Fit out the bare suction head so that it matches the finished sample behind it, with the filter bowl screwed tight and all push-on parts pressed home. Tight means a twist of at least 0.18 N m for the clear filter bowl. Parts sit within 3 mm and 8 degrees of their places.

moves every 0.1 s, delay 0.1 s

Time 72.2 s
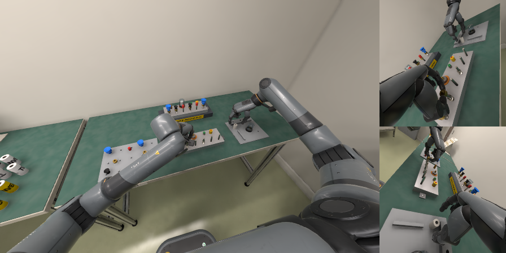C545 R565620382496600500401496514034t517512624i527580625m506544575r487540567e604580295 L496618345503600503460504408005t517470607i525443609m506455564r486457556e420607269 E486545

hold
hold
R500504500t500501500i500498500 L499506500t501497499
R500507500t500504500i500495500 L499511500t500499499i500502499
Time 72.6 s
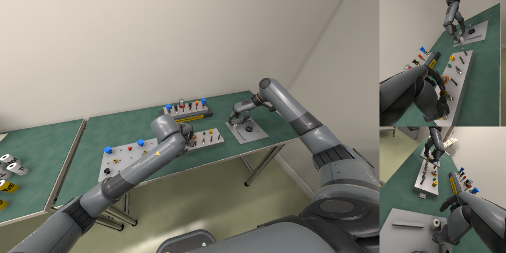C545 R565620382496600500401496514034t517512624i527580625m506544575r487540567e604581295 L496619345503600503460504408005t517470607i525443609m506455564r486457556e420607268 E486545

R500508500 L500511500t500501500i500499500
R500507501t500504500i499494500 L500507501
R500507500t500504500i499493500 L500503500500499500500t500502500i500498500
R500506500t500504500i499493500 L498498500t500503500i500497500
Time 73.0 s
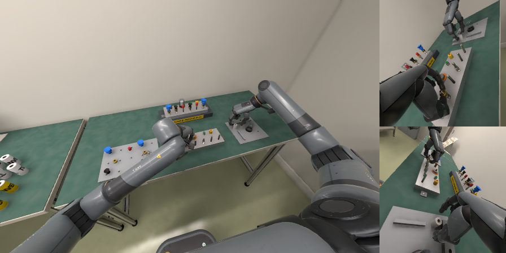C545 R565623382496600499401496514027t517516624i526575626m506544575r487540567e603582295 L496623345502600503461504408007t517471607i525441610m506455564r486457556e420608267 E486545

R500505500t500504500i499493500 L492488498500500500500t500506501i501493500m500500501r500500501
R500504500t500504500i499493500 L482478496500501500500t500508501i501490499m500501505r500501505
R499504499t500504500i499492500 L470475493500502500500t500504500m500502507
Rt500505500i499492499 L460478492500502500500t500500499m500501508r500501505
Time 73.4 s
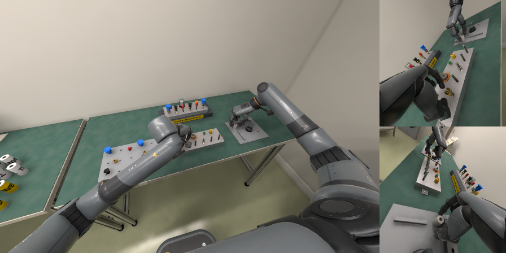C545 R565626382496600500401496514018t517520624i525566626m506544575r487540567e603583295 L491617344502600503460504408017t517478608i526433609m506456566r487458559e415606266 E486545

Rt500505500i499492499 L456481492500502500500m500500506r500501505
R500500500t500506500i499493500 L454483491500502500500m500499504r500501505
Rt500506500i500495500 L454485491500502500500r500501504
R500499500t500502499i500499499 L454487492499502500500
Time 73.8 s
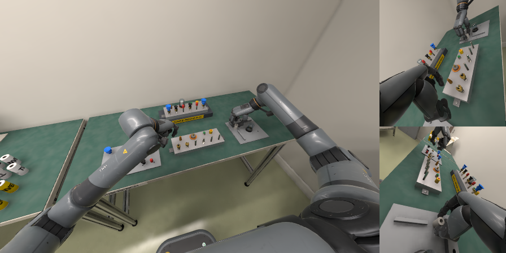C545 R565626382496600500401496514009t517526624i524558626m506544575r487540567e603583295 L472609340503600504457505410017t517477607i526430609m506456574r487459565e404605257 E486545

R500495500t501505499i500495498m500500499r500500499 L454487492499502500500m500500501
R498489499t501508498i499491496m500500497r500500497 L454487492499502501500
R487483495500502500500t501509498i499490496 L454487491500502501500
R475481491500505500500t501510498i499490497m500500497r500500497 L455487491500502500500
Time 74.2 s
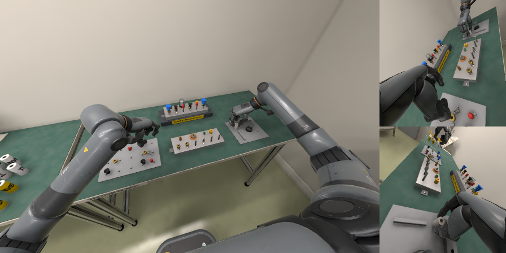C545 R564623381496600500401496515007t516527624i524556625m506544573r487540565e604582294 L452603336503600503455504411017t517477607i526430609m506456575r487460566e395601248 E486545

R464482487500508500500i499491497m500500497r500500497 L462488492
R457486484500510500500t503510498m500500497r500500497 L472490495
R454490483500510500500m500500497r500500497 L485494498
R453492483500510501500 L495498500
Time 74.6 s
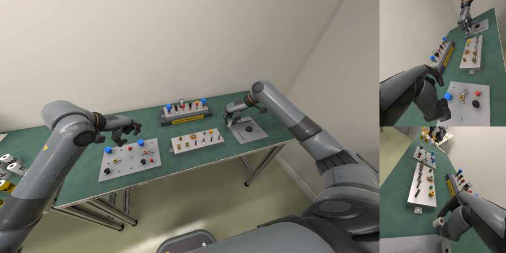C545 R548616376497600500404497527007t515527624i524556625m506544570r487540561e606583291 L438599334503600503453504412017t517477607i526430609m506456575r487460566e391599243 E486545

R453493482500511501500m500500497r500500497
R452493482500511500500
R453493483500510500500
R454493485500510501500m500500497r500501499
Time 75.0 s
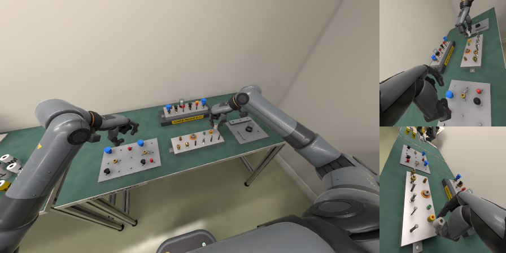C545 R527613368497600501409497542007t516527624i524556625m506544567r487540558e604585291 L437598334503600503453504412017t517477607i526430609m506456575r487460566e391599243 E486545

R457495486500510501500
R459497487500509501500
R470503490500506500500m500501499r500501499
R482508494
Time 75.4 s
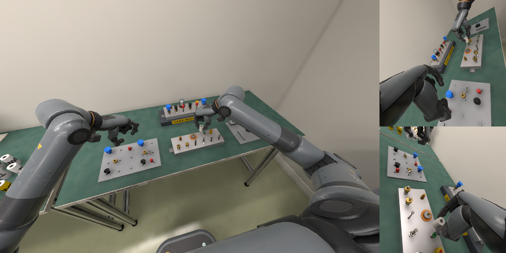C545 R509611362496600501416497554007t516527624i524556625m506544564r487541558e598589295 L437598334503600503453504412017t517477607i526430609m506456575r487460566e391599243 E486545

R493507497
hold
R500500500
hold
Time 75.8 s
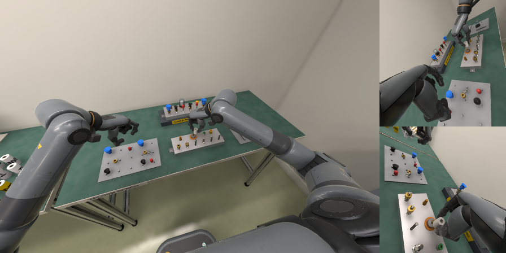C545 R506613361497600501416497554007t516527624i524556625m506545563r487542557e597590295 L437598334503600503453504412017t517477607i526430609m506456575r487460566e391599243 E486545

hold
R498501500
R496502500
R495503500
R495503500
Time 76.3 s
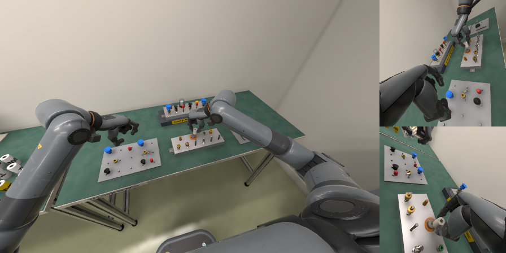C545 R505614361497600501416497554007t516527624i524556625m506545563r487542557e596591296 L437598334503600503453504412017t517477607i526430609m506456575r487460566e391599243 E486545

R495503501
R496504501
R498505500t504510498i499490496r500501500
R499506499
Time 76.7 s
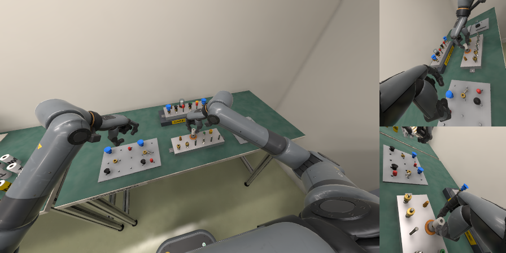C545 R503616362497600501416497554007t516527624i524556625m506545563r487542557e595591296 L437598334503600503453504412017t517477607i526430609m506456575r487460566e391599243 E486545

hold
R500502500
hold
hold
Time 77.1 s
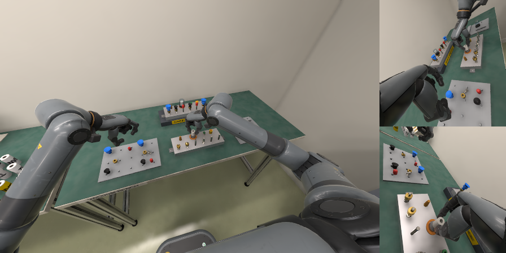C545 R503617361497600501416497554007t517527624i524556625m506545563r486543557e595592296 L437598334503600503453504412017t517477607i526430609m506456575r487460566e391599243 E486545

R500502500t502508498i499493497 L493506497500495500500t500502500i500498500
R499504500t501503499i500497499 L486512494500490500500
R499504499t500499500i500501500 L483515493500486500500
R499502499t500499500i500501500 L484516494500483500500
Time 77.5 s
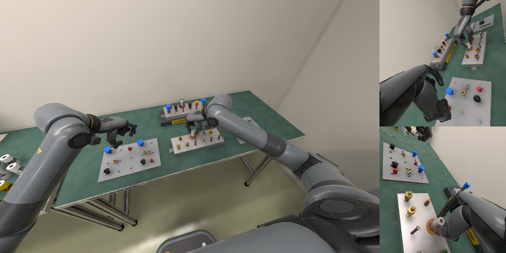C545 R503618361497600501416497554009t517526624i524556625m506545563r486543557e595592296 L433602332503600503462504407020t517478607i526429609m506456575r487460566e391601237 E486545

Rt500499500i500502500 L485517495500482500500
R502497501t500498500i500502500 L485517495500482500500
R511487503500497500500t501495500i501506500m500500501r500500501 L485518496500482501500
R522478505500494500500t500491500i501514500m500499505r500499505 L485518496500482501500
